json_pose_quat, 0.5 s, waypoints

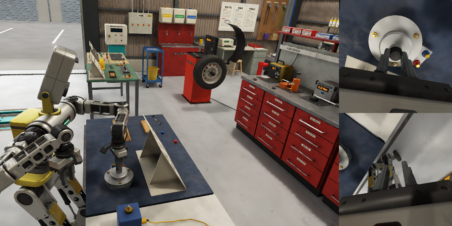R 263 -333 231, 0 0 -100, -35 -94 0, 29. L 396 -64 109, 0 0 -100, -59 80 0, 26. Base. Camera 657 -1073 886, -2 91 -41, 100 5 6
{"right": {"position": [0.263, -0.333, 0.231], "rotation": [0.000, 0.985, -0.175, 0.000], "gripper": 0.029}, "left": {"position": [0.396, -0.064, 0.109], "rotation": [0.001, 0.312, -0.950, 0.001], "gripper": 0.026}, "base": [0.000, 0.000, 0.000]}

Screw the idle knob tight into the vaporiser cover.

{"left": {"position": [0.396, -0.064, 0.108], "rotation": [0.001, 0.276, -0.961, 0.000], "gripper": 0.000}}
